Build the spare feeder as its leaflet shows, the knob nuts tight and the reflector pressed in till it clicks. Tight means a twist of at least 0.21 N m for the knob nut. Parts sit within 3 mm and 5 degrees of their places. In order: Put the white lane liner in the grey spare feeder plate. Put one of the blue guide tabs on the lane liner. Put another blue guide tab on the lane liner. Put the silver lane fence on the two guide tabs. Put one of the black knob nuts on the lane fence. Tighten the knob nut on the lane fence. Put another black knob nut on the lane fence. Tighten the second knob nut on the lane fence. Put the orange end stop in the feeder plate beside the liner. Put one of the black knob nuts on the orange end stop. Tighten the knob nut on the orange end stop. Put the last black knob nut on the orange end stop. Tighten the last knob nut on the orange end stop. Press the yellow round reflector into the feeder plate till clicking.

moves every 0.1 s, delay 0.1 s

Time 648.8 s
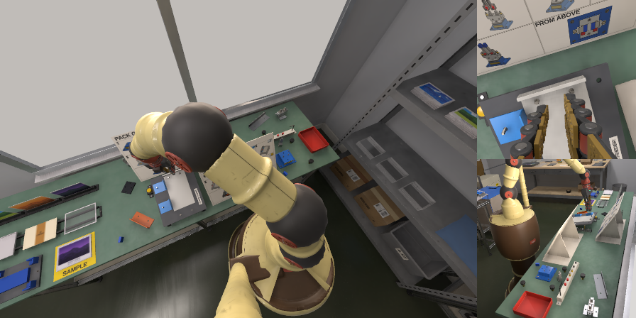C562 R415688341495599514599503512024e487552290

R526492541499509500500
R534494538499509501500
R541496534499509500500
R546499529499509500500
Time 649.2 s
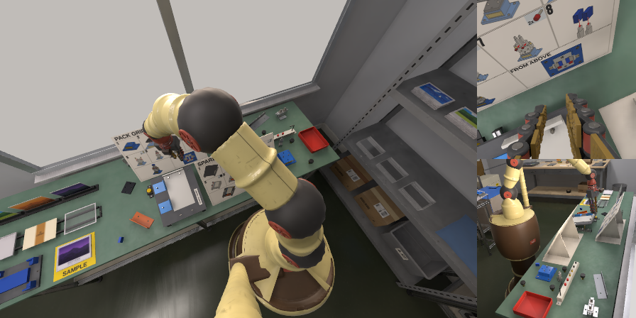C562 R427686358497599512600504499024e493551297

R547501525499510500500
R547503522499510500500
R546503522499509500500
R546502522499509500500
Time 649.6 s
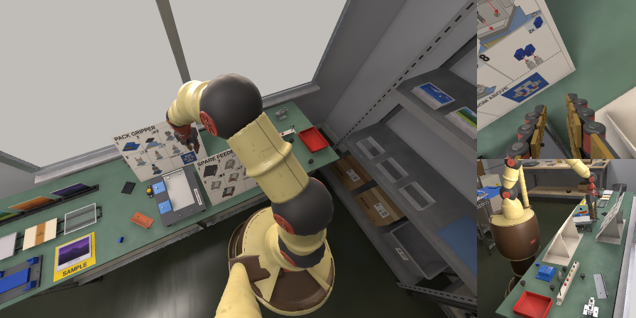C562 R446687369498599510599504485024e502550303

R546502521499509499500
R547502521499509499500
R548502521499509500500
R549502522499509500500
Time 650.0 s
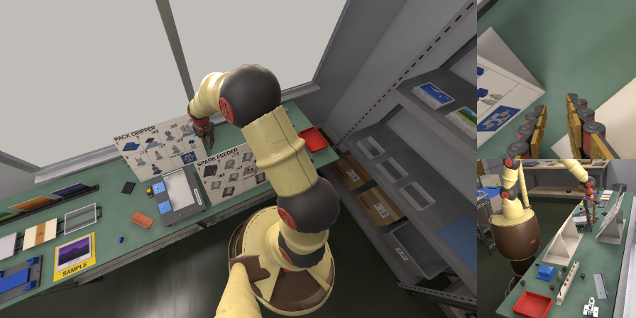C562 R465689378499600508596504472024e510549308

R550501522499509500500
R548501523499509499500
R546501524499509499500
R545500526499509500500
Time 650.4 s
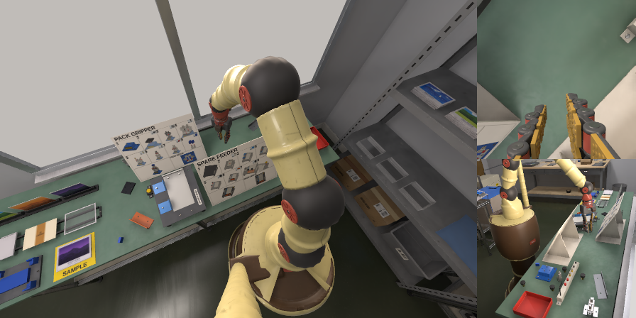C562 R485690388499600506591503459024e518551314

R544500528499509500500
R540502531499509500500
R537506533498509499500
R535507536499509499500
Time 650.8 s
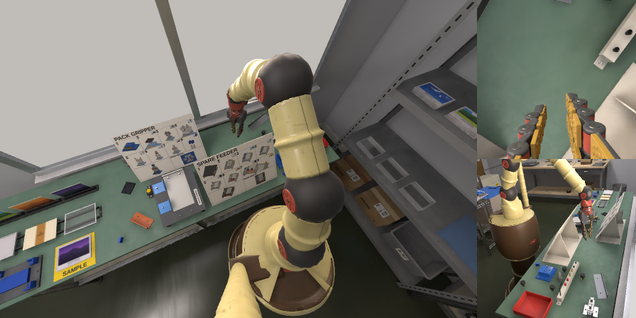C562 R502692401499600504585503448024e526555323

R535507538499509500500
R533506540499509500500
R530505542499509500500
R526506543499509500500
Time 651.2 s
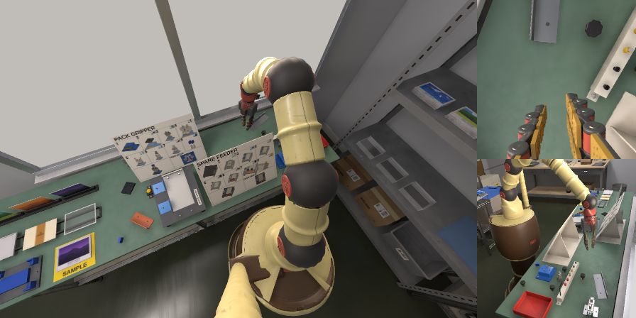C562 R516695417499600501577501437024e532565334

R523506543500508500500
R521507544500506500500
R521508546
R522510547
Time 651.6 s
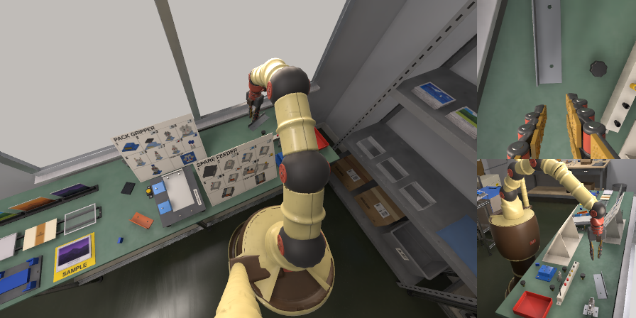C562 R525699436499600498570499429024e536581346

R522512544
R517519533
R512525521
R506527509
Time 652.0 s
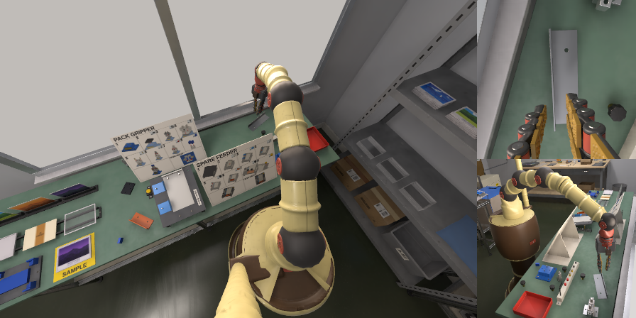C562 R534708453499600498570499429024e539600355

R502524502
R500519498
R499513497
R500507498
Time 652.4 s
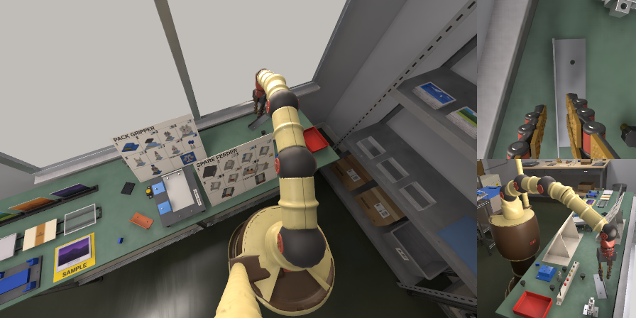C562 R534716454499600499571500429024e540606357

hold
hold
hold
hold
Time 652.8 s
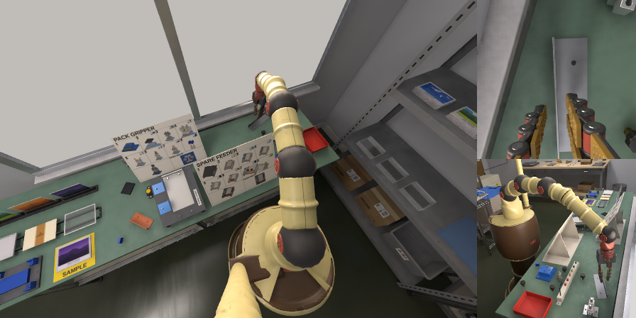C562 R534718454499600499571500429024e540606357

R500498498
R500498497
hold
hold
hold
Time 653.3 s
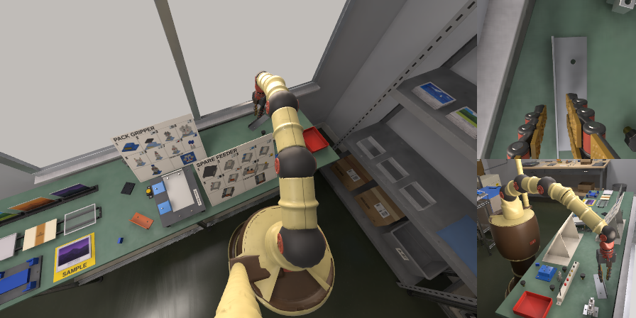C562 R534718454499600499571500429024e540606357

R500502499
R500506499
R500511498
R500513499
R500513499
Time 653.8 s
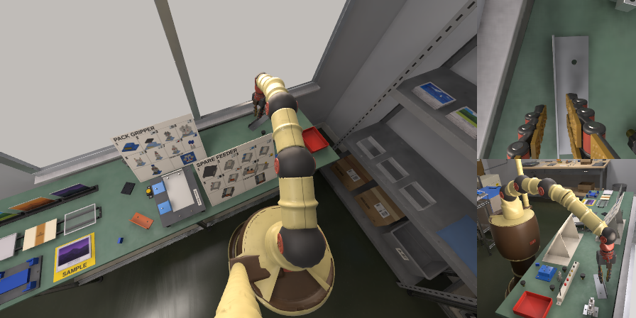C562 R534721454499600499571500429024e540609358

R500512499
R501508500
R501505500
R501502499
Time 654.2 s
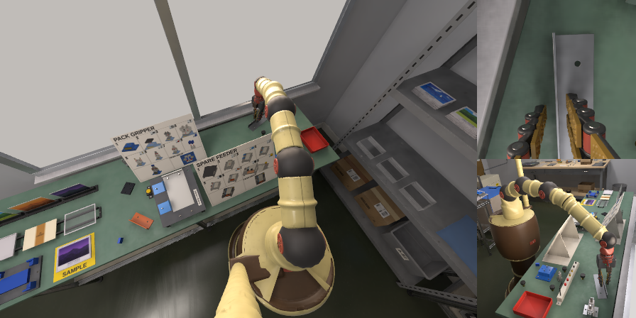C562 R534727454499600499571500429024e540613358

hold
hold
R501498498500501500476
hold
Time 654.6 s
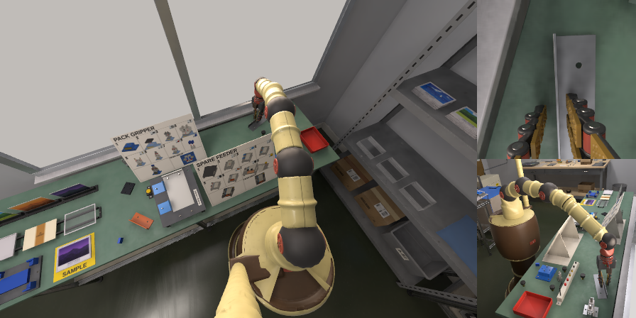C562 R534727454499600499570500429024e539614358

hold
hold
hold
hold
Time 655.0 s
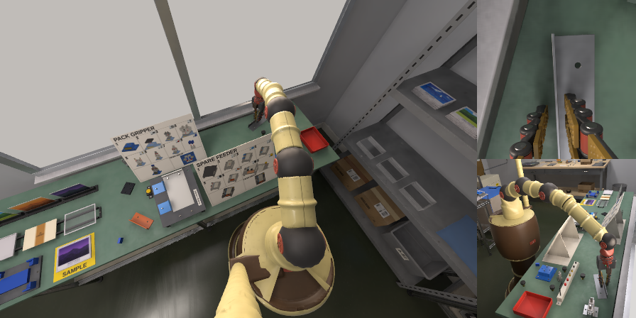C562 R534727454499600499570500429013e540614358

hold
hold
hold
hold
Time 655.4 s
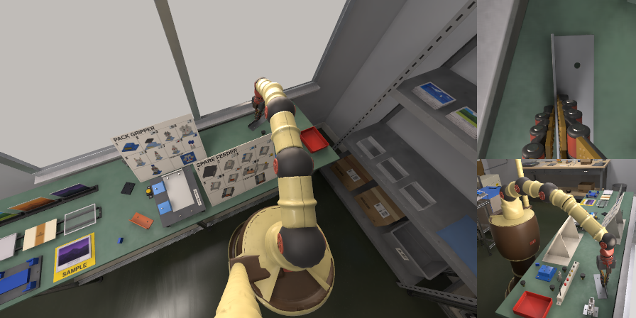C562 R534727454499600499570500429003e540614358

hold
hold
R500491498
R500482499
R499472499
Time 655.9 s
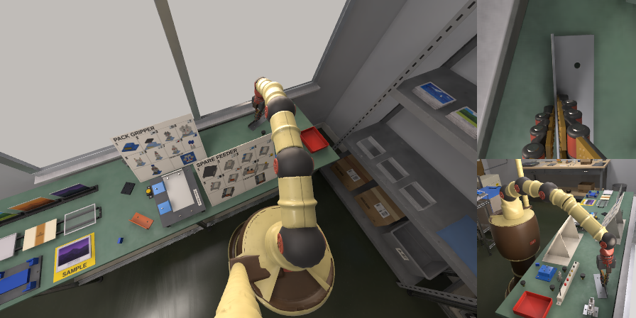C562 R534725454499600499570500429003e540611358

R498467497
R494462492
R490460484
R486467472
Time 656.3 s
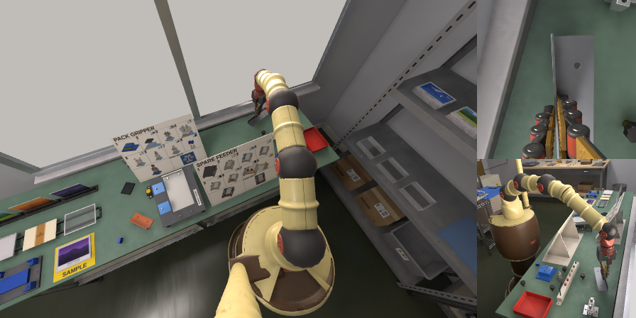C562 R531710451499600500570500428003e538598354

R483475463
R481481458
R480480459
R479481459
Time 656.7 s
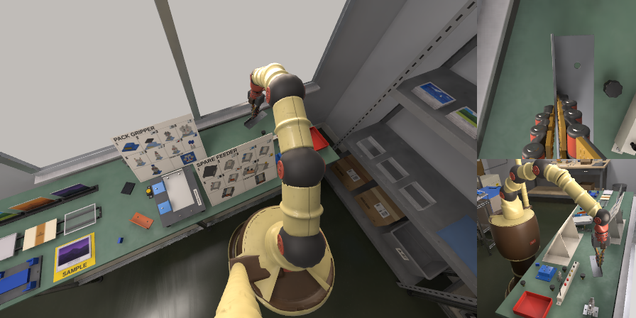C562 R524702436499600500570501429003e534579344

R480482459
R479483459
R479484459
R478485460
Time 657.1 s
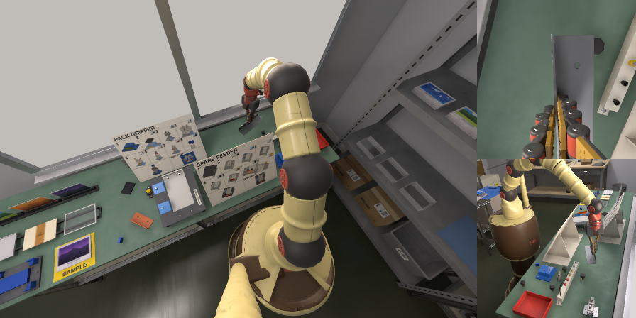C562 R514695419499600500570500429003e530565333

R476486462
R471487463
R468488465
R466489467
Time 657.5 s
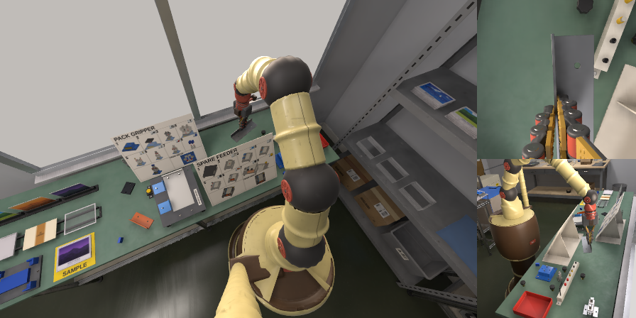C562 R502690404500600500570500429003e525556323

R465490470
R464492472500504501500
R463494474500510502500
R462497476500514502500
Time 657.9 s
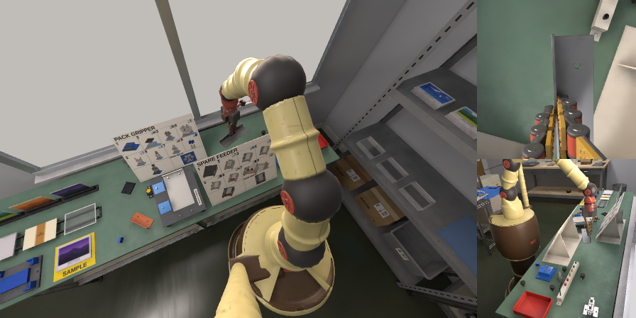C562 R487688392499600500565501424003e519552316

R461497478500517503500
R460498479500519503500
R460497479500519503500
R461496479500519503500
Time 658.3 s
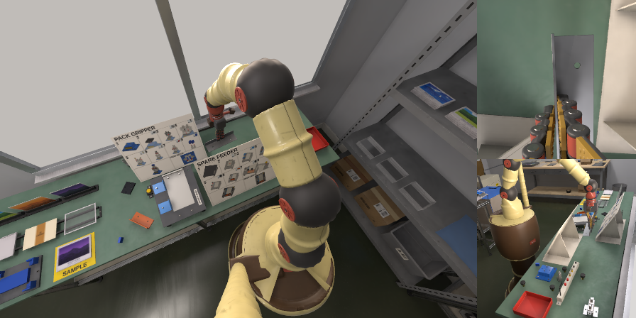C562 R470688383496600501543503410003e512551311

R462495479500519503500
R463496480500518503500
R463498481501518503500
R462498481501519503500
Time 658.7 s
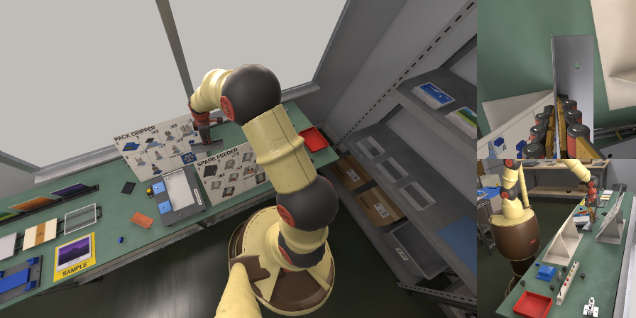C562 R454687376494600504517505402003e505551307

R461497480500519504500
R461496480500518504500
R463496479500518503500
R465496476500519503500
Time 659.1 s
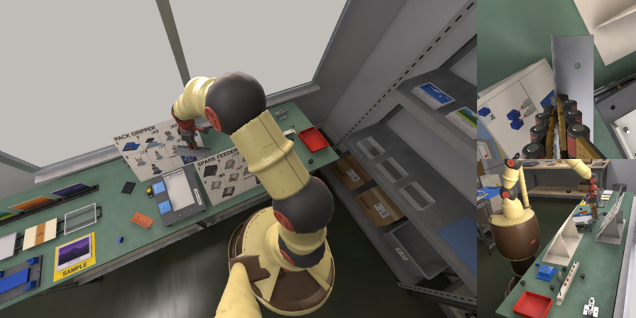C562 R437686367491599507489506401003e499552302

R467497473500519503500
R469498469501518503500
R472498466501518503500
R477499463500519503500
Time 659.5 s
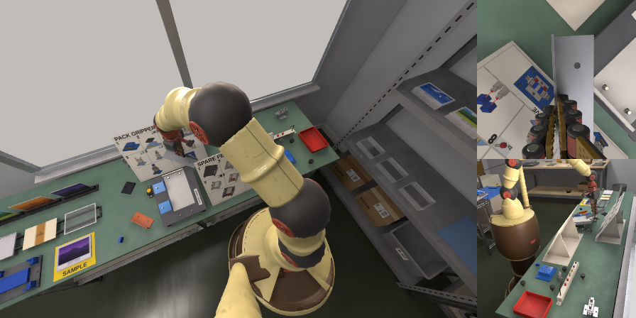C562 R423686355490599511462506408003e493551295

R480500462500519503500
R484500460500519503500
R486500459500519503500
R488501457500519503500
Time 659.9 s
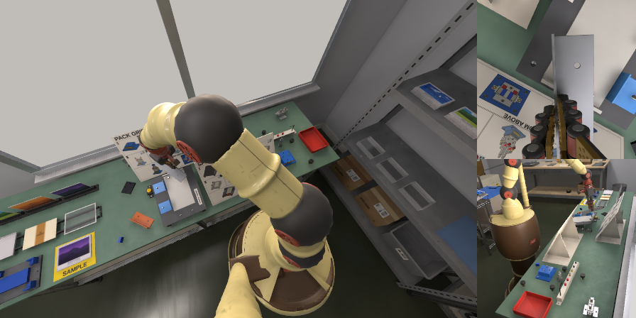C562 R415687339490598515438505422003e490550287

R488503456500518503500
R489503456500518503500
R489501456500519503500
R489503456499519503500
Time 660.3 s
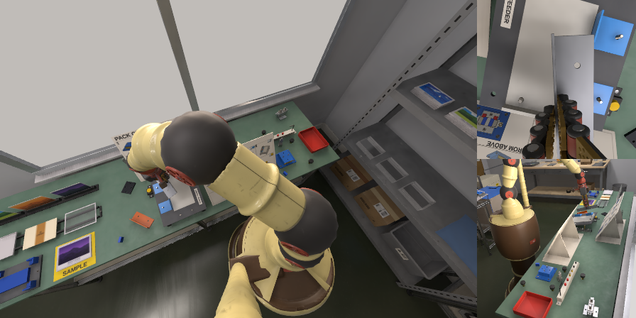C562 R410689321490598518419503442003e487549278

R490507458499518502500
R492516469500514502500
R495523481500508501500
R497525494499504501500
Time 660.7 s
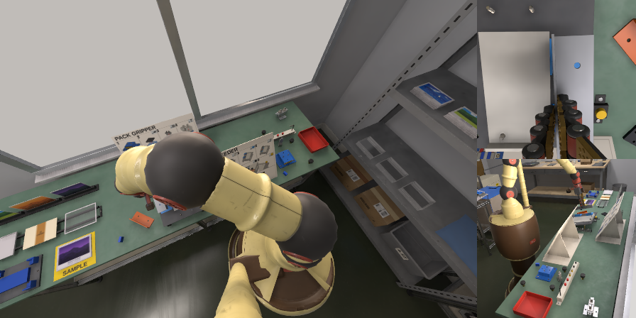C562 R406696308492598520409501459003e482553273

R498521501
R500517503500500501500
R500511501
hold
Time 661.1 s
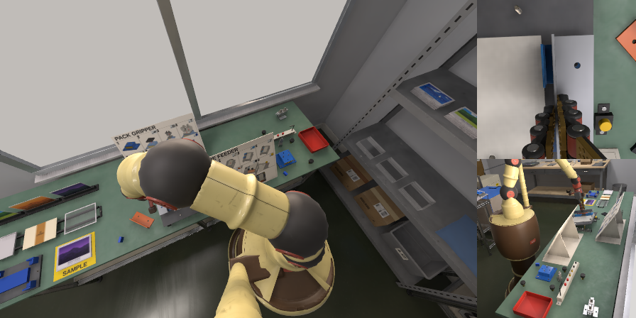C562 R405704309492598520408500460003e478558274

R501499498
hold
hold
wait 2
R501498500
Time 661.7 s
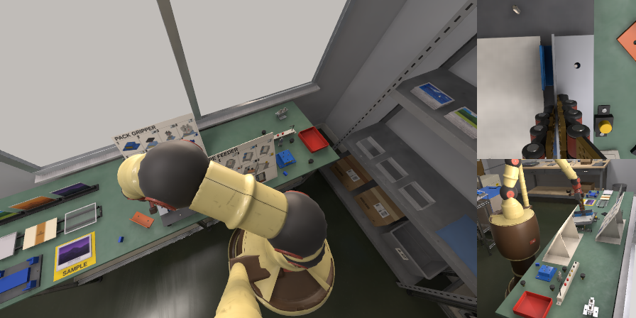C562 R405705309491598520408500460003e477558274

R502498501
hold
hold
hold
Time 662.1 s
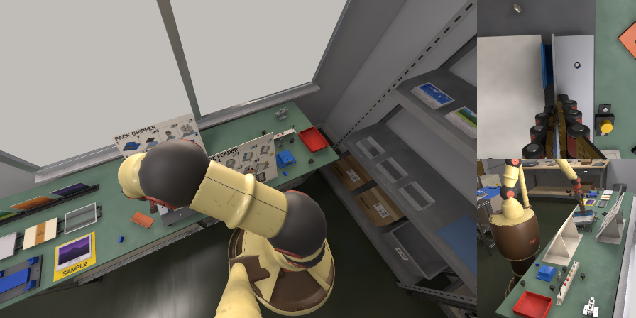C562 R405705309491598520408500460003e477558274

R500499499
R500501500
R500503500
R501504500
R501504500
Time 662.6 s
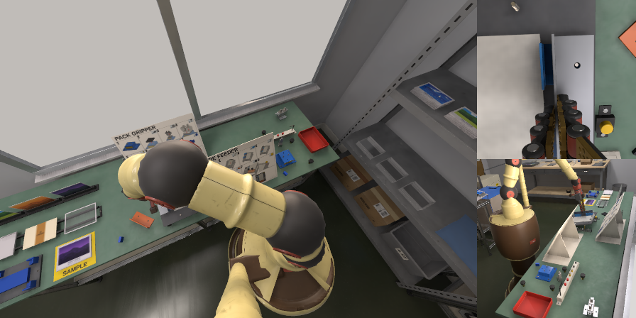C562 R405707309492598520408500460003e476560275

R501504501
R501504500
R501503500
R501501500
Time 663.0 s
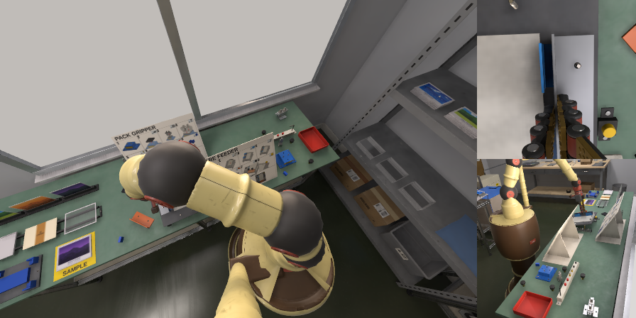C562 R405709310492598520408500460003e475561275

R501499500
hold
hold
R501499500500500500514
R501499499500500500513
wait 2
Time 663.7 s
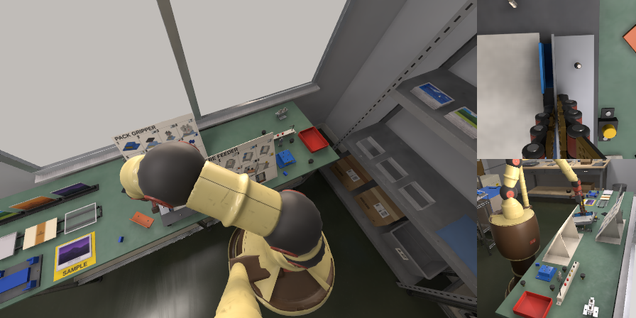C562 R405710310491598520408500460003e475562275

hold
hold
hold
hold
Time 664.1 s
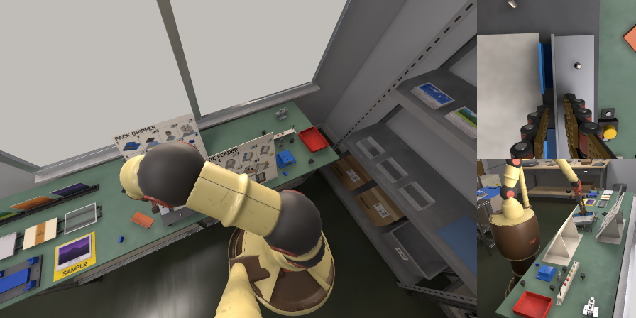C562 R405710310491598520408500460019e475562275

hold
R501498500
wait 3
R502490497
R503482496
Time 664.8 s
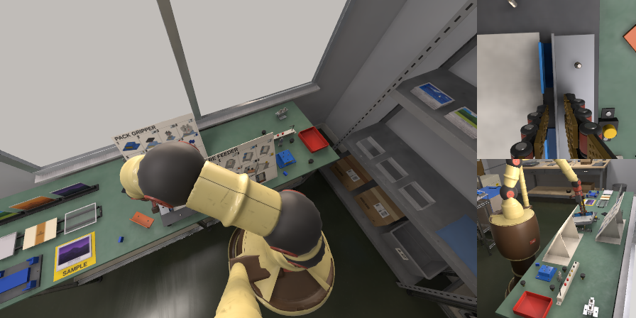C562 R405709310492598520408500460019e476561275

R504472495
R507468493
R515462493500499500500
R528462494500497499500
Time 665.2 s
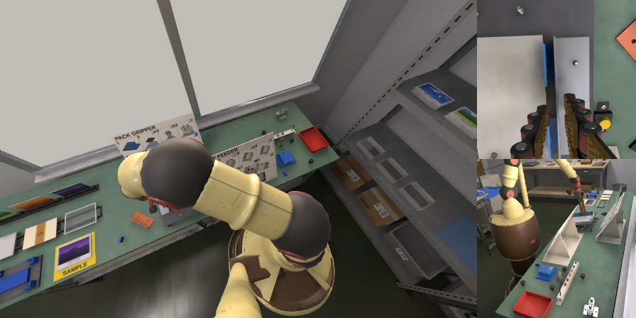C562 R407698308491598520408500460019e483552272

R541470497500493499500
R549481499499490498500
R551488500499488497500
R550488499499487497500
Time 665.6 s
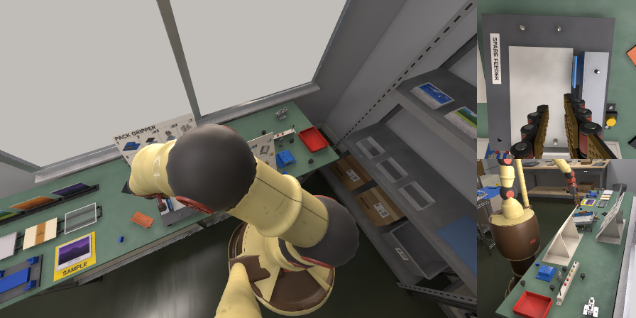C562 R423687307490598519414501450019e499542270

R551489500500487497500
R554489502500487498500
R555490505500487498500
R554492507499487497500
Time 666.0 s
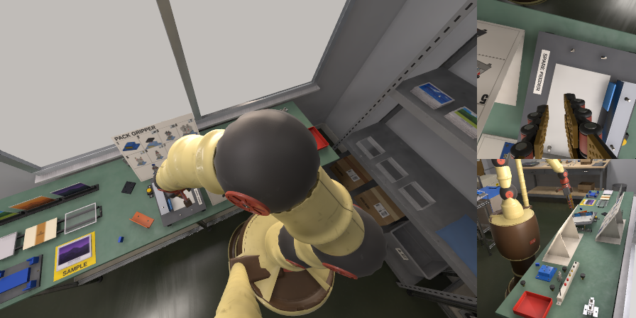C562 R445683308489598516425502434019e515534267

R551495509499487497500
R550497511500487497500
R550498514500487497500
R550498517500487497500
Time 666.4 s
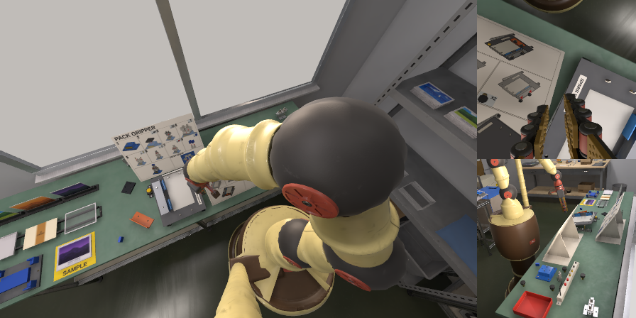C562 R468682312488599513441503419019e527531266

R550500519500487497500
R552503520500487497500
R553502520501487497500
R554501519501487497500
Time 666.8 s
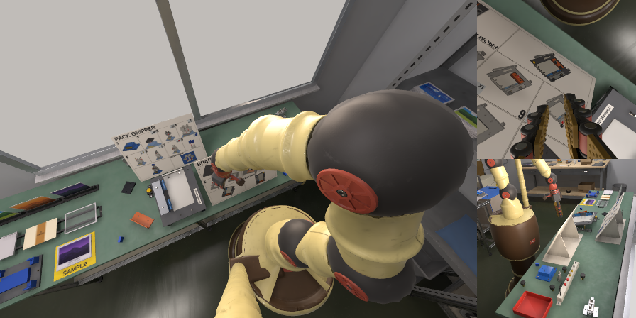C562 R486683320488599510456504410019e534529266

R553500520500487497500
R552500521500487497503
R552500523501487497500
R554500522501487496506
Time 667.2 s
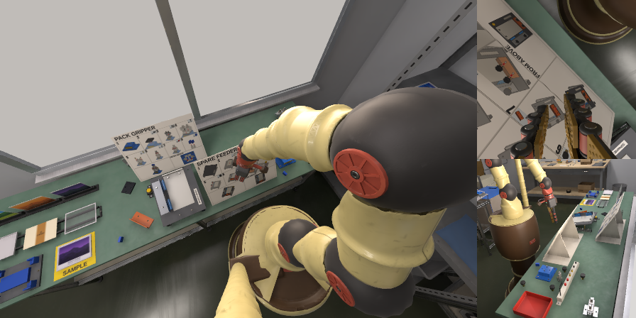C562 R508683328488599507474504403019e539530268

R553500521500488496500
R550500520500488497504
R549501521501487497500
R550502521501487496504
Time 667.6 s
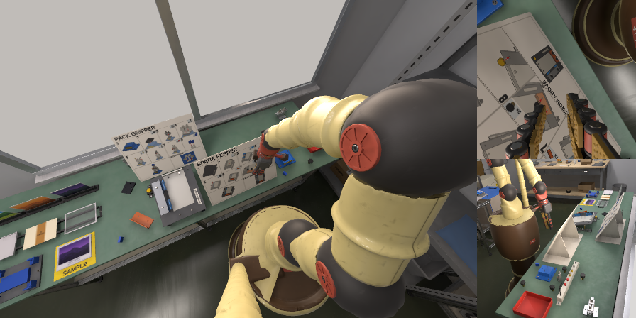C562 R528684337489599505493504400028e543531273

R551503521500487496500
R552505520500487497504
R552506519500487497500
R551506519500487496503
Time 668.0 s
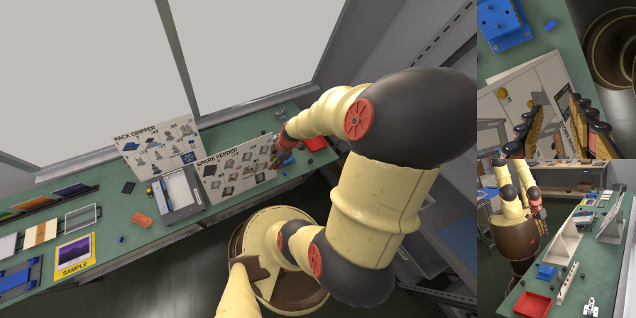C562 R552686346491600503514504401035e549534281

R550506518500487496500
R550507516500487497503
R551510516500487497500
R551512517500487497504
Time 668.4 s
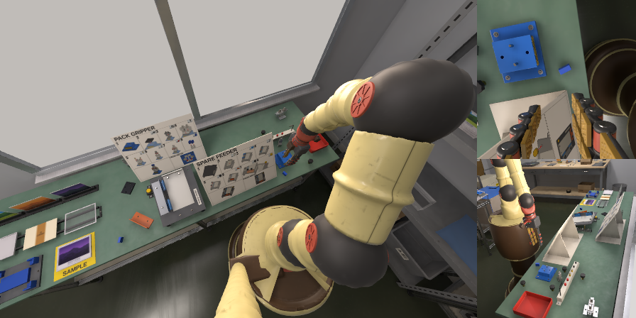C562 R570689352493600501531503405040e557538291

R550513518500487497500
R549513518501487497500
R549515517501487497500
R549517516500487496500
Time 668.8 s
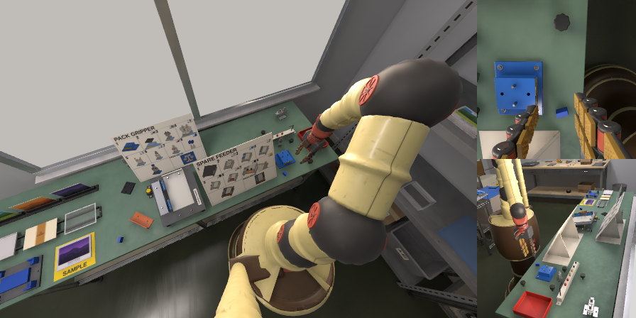C562 R593695360496600500551502414044e568545300

R547518516500487496500
R543519516500488497500
R532524513500493498500
R521530509
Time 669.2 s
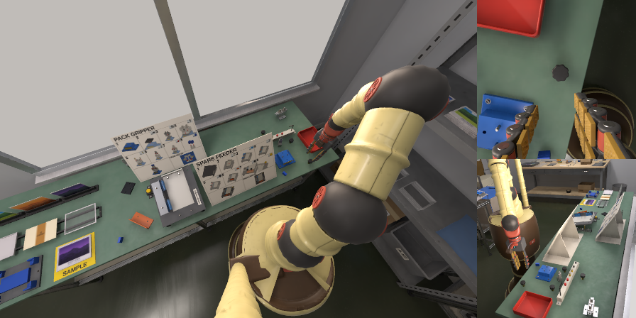C562 R609703366498600499563500423044e578554309

R510530504
R503526502
R499519500501500499500
R499514500
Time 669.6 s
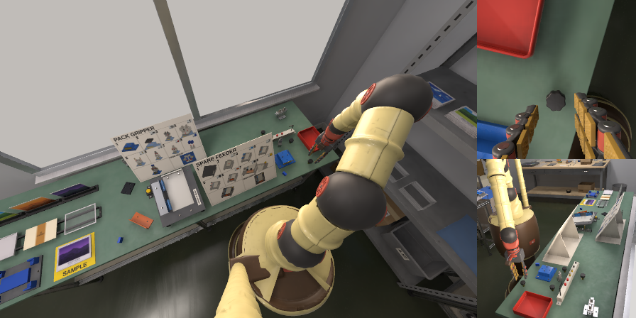C562 R612715368499600499564500423044e582562315

R499506500
hold
hold
hold
